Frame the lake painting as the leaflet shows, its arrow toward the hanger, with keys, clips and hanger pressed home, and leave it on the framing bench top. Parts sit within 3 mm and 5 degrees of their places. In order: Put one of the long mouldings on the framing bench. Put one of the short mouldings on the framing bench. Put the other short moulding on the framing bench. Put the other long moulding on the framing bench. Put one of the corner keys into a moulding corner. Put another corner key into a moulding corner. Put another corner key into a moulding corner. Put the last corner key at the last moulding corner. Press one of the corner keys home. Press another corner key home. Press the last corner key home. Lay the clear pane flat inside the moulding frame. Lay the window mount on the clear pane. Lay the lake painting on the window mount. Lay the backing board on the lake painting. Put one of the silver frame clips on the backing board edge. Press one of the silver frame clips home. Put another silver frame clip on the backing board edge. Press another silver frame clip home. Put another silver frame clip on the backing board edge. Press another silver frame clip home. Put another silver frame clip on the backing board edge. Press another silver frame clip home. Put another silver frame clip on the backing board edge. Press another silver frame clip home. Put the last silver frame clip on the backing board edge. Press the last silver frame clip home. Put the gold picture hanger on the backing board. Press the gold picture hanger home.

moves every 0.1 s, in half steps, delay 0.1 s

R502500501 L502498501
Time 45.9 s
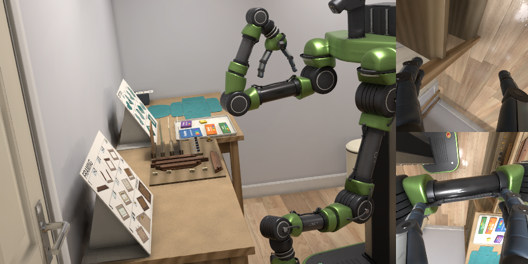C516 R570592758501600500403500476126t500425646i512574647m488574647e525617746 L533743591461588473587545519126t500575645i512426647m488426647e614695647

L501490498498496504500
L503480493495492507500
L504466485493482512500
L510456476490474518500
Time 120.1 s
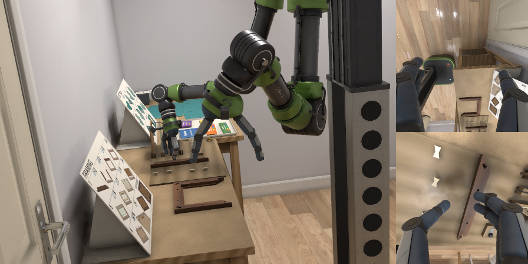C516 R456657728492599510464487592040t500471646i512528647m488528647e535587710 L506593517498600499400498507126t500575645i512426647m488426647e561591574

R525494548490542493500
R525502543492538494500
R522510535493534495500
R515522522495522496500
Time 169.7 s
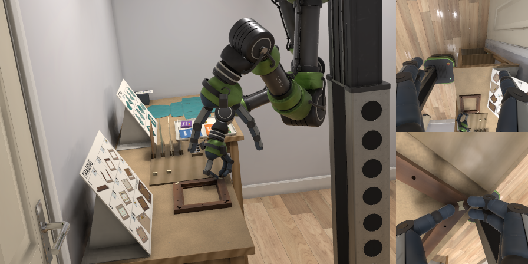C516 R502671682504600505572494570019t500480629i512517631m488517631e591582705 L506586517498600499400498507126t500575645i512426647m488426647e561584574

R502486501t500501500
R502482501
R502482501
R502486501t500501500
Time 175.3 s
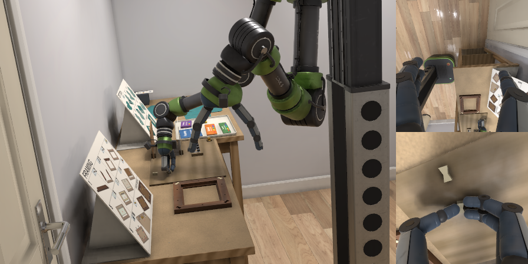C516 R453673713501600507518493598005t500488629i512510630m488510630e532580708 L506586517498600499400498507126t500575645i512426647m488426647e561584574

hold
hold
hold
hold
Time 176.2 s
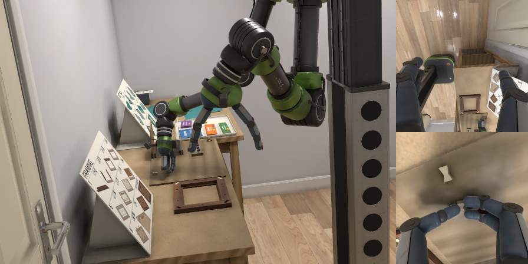C516 R453670713501600507518493598004t500489629i512510631m488510631e533581708 L506586517498600499400498507126t500575645i512426647m488426647e561584574

R512454442500510500500
R516468413500514500500
R518482399500518500500
R518494392500520500500
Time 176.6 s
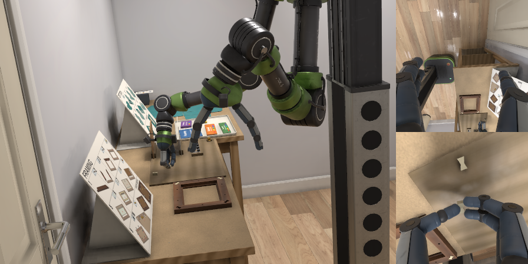C516 R454664704501600507524493597004t500489629i512510631m488510631e538583705 L506586517498600499400498507126t500575645i512426647m488426647e561584574

R519498391500520500500
R519500391497520501500
R519500391497520501500
R521500389497520501500
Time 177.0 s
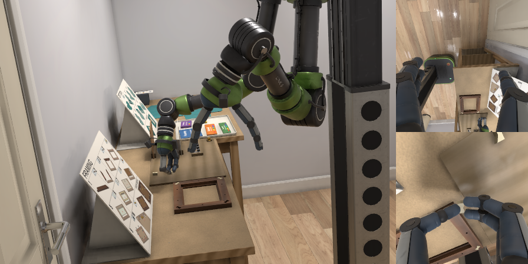C516 R457664686502600507535493594004t500489629i512510631m488510631e544584700 L506586517498600499400498507126t500575645i512426647m488426647e561584574

R521500389499520502500
R521500389499520502500
R521498391499520502500
R521498389498520499500
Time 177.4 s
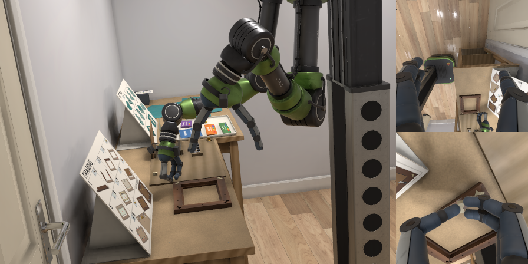C516 R460664667503600507545493589004t500489629i512510631m488510631e547585697 L506586517498600499400498507126t500575645i512426647m488426647e561584574

R520498389498520499500
R520498389498520499500
R517498390499520502500
R519500391499520502500
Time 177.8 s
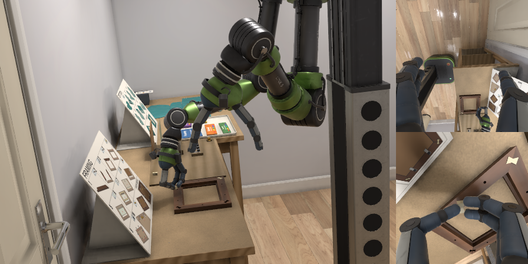C516 R463664649504600507555492583004t500489629i512510631m488510631e546584693 L506586517498600499400498507126t500575645i512426647m488426647e561584574

R518502392499520502500
R517510405497518501500
R514516421497514501500t500502500i500497498m500497499
R510524452
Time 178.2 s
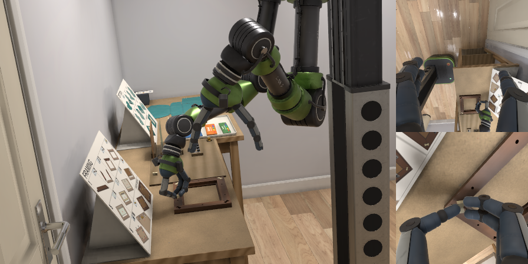C516 R465665632504600506564493577004t500489629i512510631m488510631e543583687 L506586517498600499400498507126t500575645i512426647m488426647e561584574

R506526476
R504520495500502500500
hold
hold
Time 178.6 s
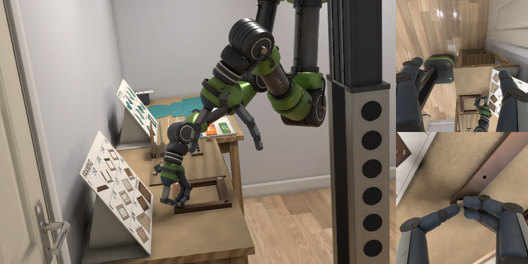C516 R466669627504600506566493575004t500488630i512510630m488510631e541582683 L506586517498600499400498507126t500575645i512426647m488426647e561584574

hold
hold
R501500503496500500500
R501502503493500501500
R502502505493500501500
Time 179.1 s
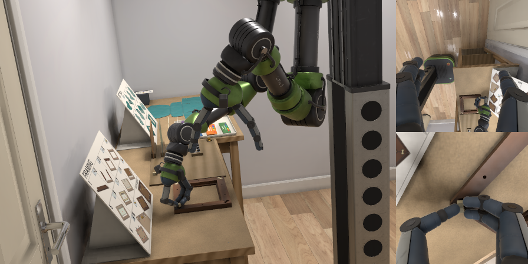C516 R466669627504600505566494575004t500488630i512510630m488510631e541582683 L506586517498600499400498507126t500575645i512426647m488426647e561584574

R503502503493500501500
R503502503493500501500
R505504504493500501500
R505502504495500502500
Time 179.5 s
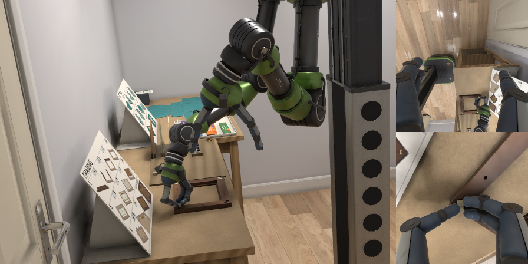C516 R466670627503600501566497575004t500488630i512510630m488510631e542582685 L506586517498600499400498507126t500575645i512426647m488426647e561584574

hold
hold
hold
Rt500503498i500498500
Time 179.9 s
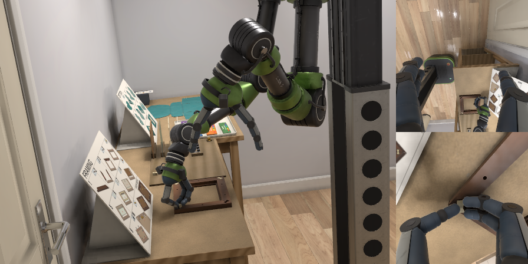C516 R466670627503600499566499575004t500488630i512510630m488510631e543583686 L506586517498600499400498507126t500575645i512426647m488426647e561584574

R502500501
hold
hold
R502500501
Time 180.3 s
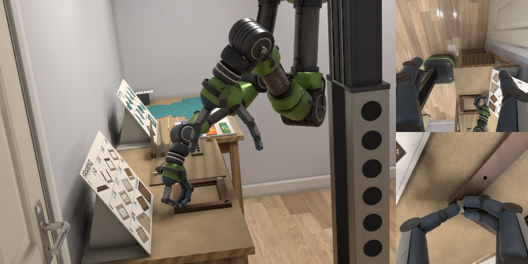C516 R466671627503600499566499575004t500489630i512510631m488510631e543583686 L506586517498600499400498507126t500575645i512426647m488426647e561584574

R502502501
hold
R502502501
hold
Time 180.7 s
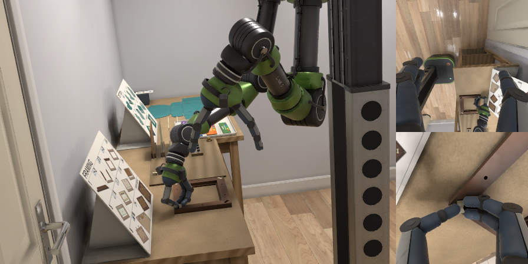C516 R466671627503600499566499575004t500489629i512510631m488510631e542582685 L506586517498600499400498507126t500575645i512426647m488426647e561584574

R502498501
hold
hold
hold
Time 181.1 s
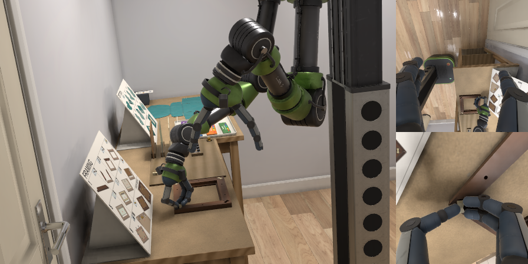C516 R466671627503600499566499575004t500489629i512510631m488510631e542582685 L506586517498600499400498507126t500575645i512426647m488426647e561584574

hold
hold
hold
R501500503
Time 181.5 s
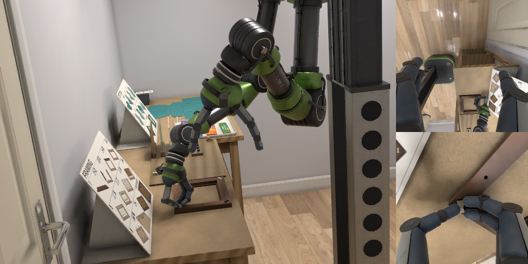C516 R466671627503600499566499575004t500489629i512510631m488510631e542582685 L506586517498600499400498507126t500575645i512426647m488426647e561584574

hold
hold
R503500503
hold
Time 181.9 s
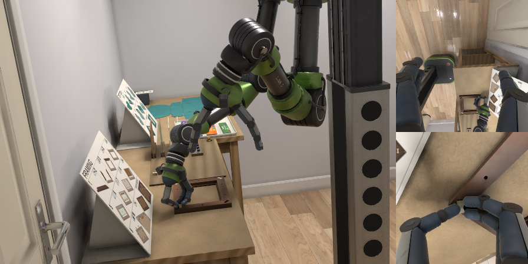C516 R466671627503600499566499575004t500489629i512510631m488510631e542582685 L506586517498600499400498507126t500575645i512426647m488426647e561584574

R502500505
hold
hold
hold
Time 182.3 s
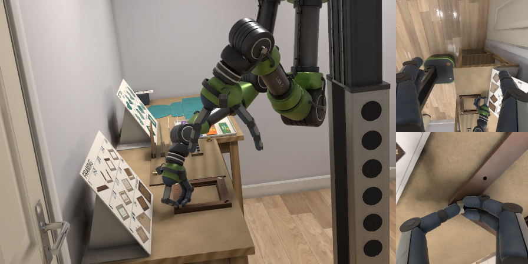C516 R466671627503600499566499575004t500489629i512510631m488510631e543583686 L506586517498600499400498507126t500575645i512426647m488426647e561584574

Ri500497498
R501500503
hold
hold
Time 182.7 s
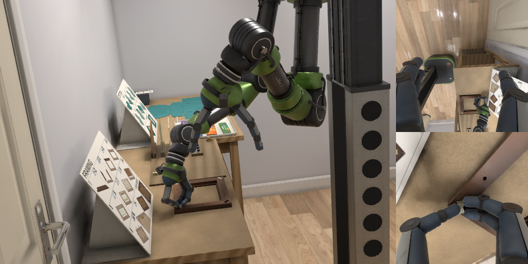C516 R466671627503600499566499575004t500489629i512510631m488510631e543583686 L506586517498600499400498507126t500575645i512426647m488426647e561584574

hold
hold
hold
hold
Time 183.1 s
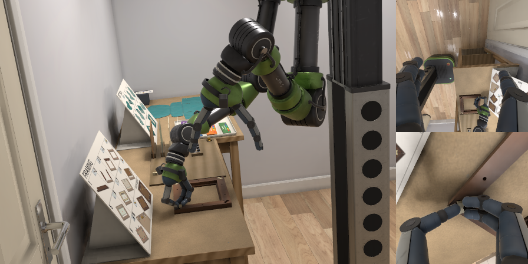C516 R466671627503600499566499575003t500489629i512509630m488510631e542583686 L506586517498600499400498507126t500575645i512426647m488426647e561584574

R501498503
hold
hold
hold
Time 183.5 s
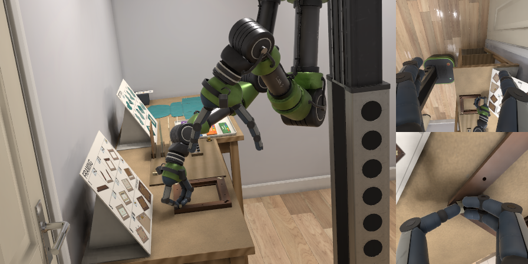C516 R466671628503600499566499575003t500489629i512509630m488510631e543583686 L506586517498600499400498507126t500575645i512426647m488426647e561584574

hold
R500500500
hold
hold
R502500501
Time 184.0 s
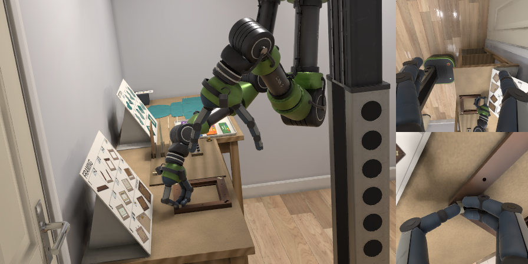C516 R466671627503600499566499575003t500489629i512509630m488510631e542582685 L506586517498600499400498507126t500575645i512426647m488426647e561584574

R502500501
hold
R500500500
hold
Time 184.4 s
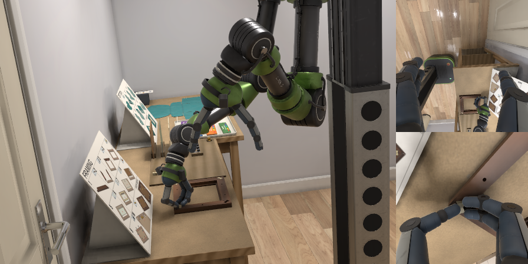C516 R466671627503600499566499575003t500489629i512509630m488510631e542582685 L506586517498600499400498507126t500575645i512426647m488426647e561584574

hold
R502500501
hold
hold
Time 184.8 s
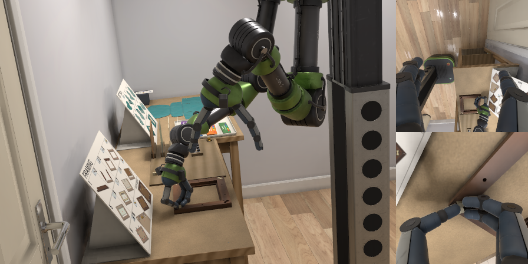C516 R466671627503600499566499575003t500489629i512509630m488510631e542582685 L506586517498600499400498507126t500575645i512426647m488426647e561584574

hold
R502500501502500496500t500502500i500499500m500496498
R502498501504500495500
R502498501507500494500
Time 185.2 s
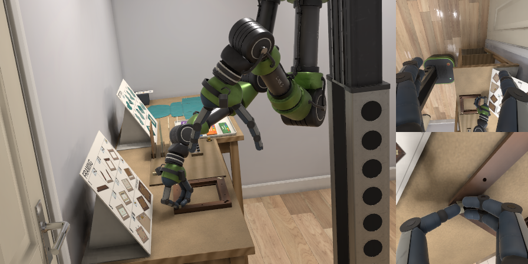C516 R466671627504600500566497575003t500489630i512509630m488510631e541582685 L506586517498600499400498507126t500575645i512426647m488426647e561584574

R502500501507500494500
R502500501508500492500
R502500501508500492500
R502500501508500492500
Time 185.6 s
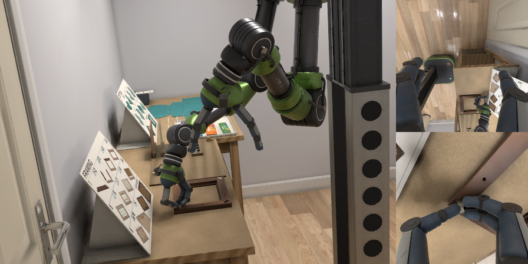C516 R466671627508600504566492575003t500489630i512509630m488510631e539581683 L506586517498600499400498507126t500575645i512426647m488426647e561584574

R502500501508500492500
R502498501508500492500
R501498503509500495500
R501500503509500495500
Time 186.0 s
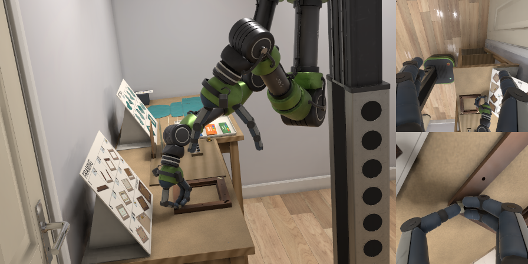C516 R466671627512599509565486574003t500489630i512509630m488510631e536580681 L506586517498600499400498507126t500575645i512426647m488426647e561584574

R501500503507500494500
R501498503
hold
hold
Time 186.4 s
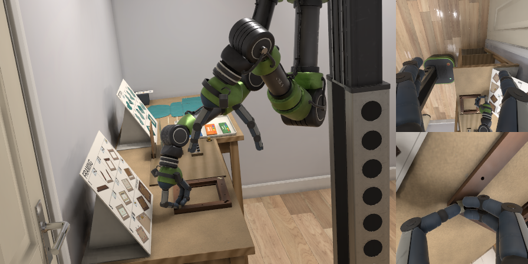C516 R466671627514598512565482574003t500489630i512509631m488509631e534579679 L506586517498600499400498507126t500575645i512426647m488426647e561584574

hold
hold
R502500501500502500500
R502500501500504500500
R502498501500506500500
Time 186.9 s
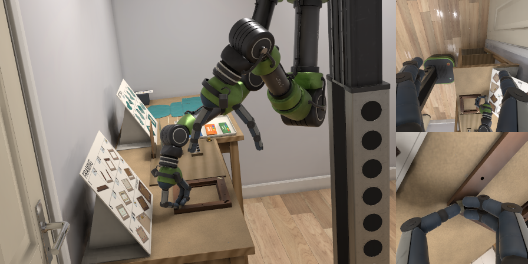C516 R466671627514598512565482574003t500489630i512509630m488509631e534579679 L506586517498600499400498507126t500575645i512426647m488426647e561584574

R501498503500508500500
R501498503500508500500
R501500503500508500500
R503500503500508500500
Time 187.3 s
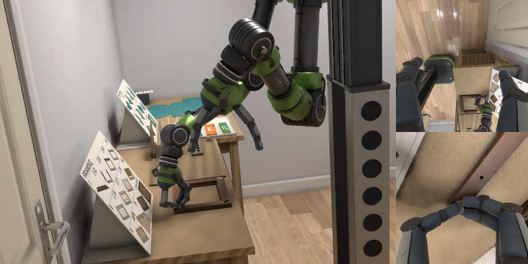C516 R466671627515598511568481571003t500489630i512509630m488509631e534579679 L506586517498600499400498507126t500575645i512426647m488426647e561584574

R504500502500508500500
R504500502500508500500
R504500502500510500500t500503499
R503498503t500502499
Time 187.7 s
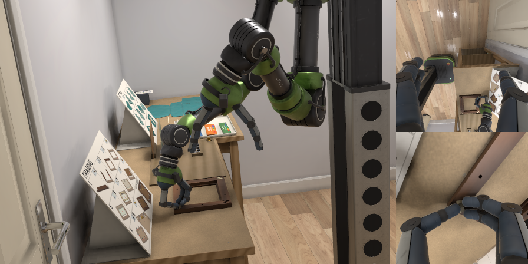C516 R466671627516598511571481568003t500489630i512509630m488509631e534579679 L506586517498600499400498507126t500575645i512426647m488426647e561584574

R503498503500506500500
hold
hold
hold
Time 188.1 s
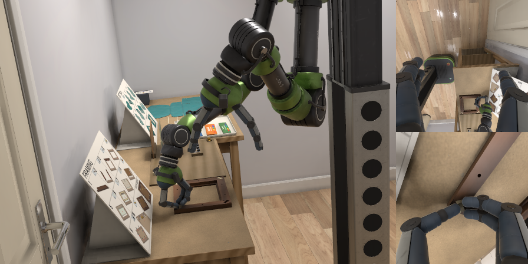C516 R466670627516598510573481565003t500489630i512509630m488509631e535579679 L506586517498600499400498507126t500575645i512426647m488426647e561584574

Rm500498499
Rt500501500m500499500
R502500501t500499500i500501500m500501500
Rt500497500i500503500m500503500
Rt500496500i500504500m500504500
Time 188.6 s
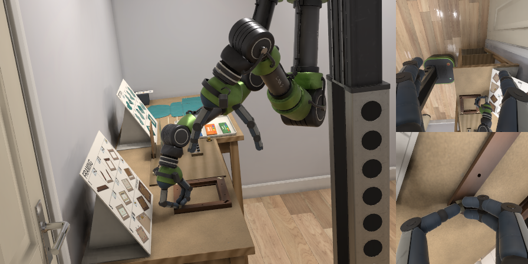C516 R466670627516598510573481565003t500489630i512509630m488510631e535579679 L506586517498600499400498507126t500575645i512426647m488426647e561584574

Rt500494500i500505500m500505500
Rt500493500i500506500m500506499
Rt500493500
Rt500494501
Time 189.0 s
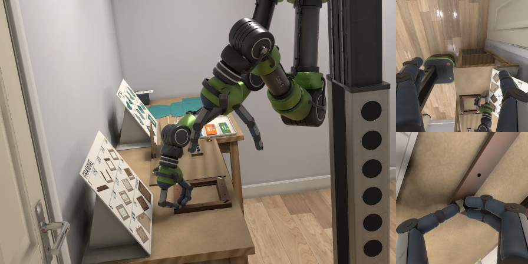C516 R466671627516598510573481565013t500484629i512514630m488515631e535579679 L506586517498600499400498507126t500575645i512426647m488426647e561584574

Rm500501500
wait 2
R501500503
R501496503
R501492503
